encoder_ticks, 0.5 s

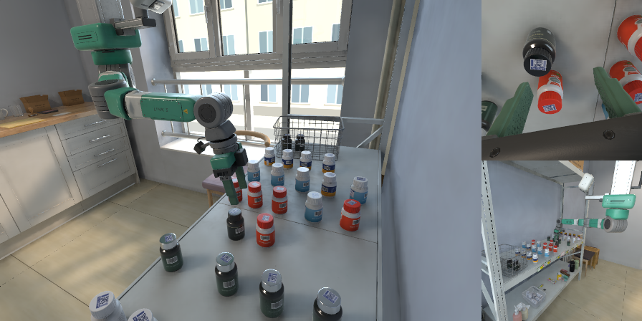R joints 48 84 -88 55 85 -76 -3, 656 -226 122, 20 3 -98, -17 99 0, 70. Torso joints 157. Base. Camera 927 -709 457, -43 81 -40, 89 45 -6
2593,3004,1041,2672,3012,1185,2014,70,157,0,0,2048

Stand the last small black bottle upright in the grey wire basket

2593,3004,1041,2672,3012,1185,2013,70,157,0,-33,2048
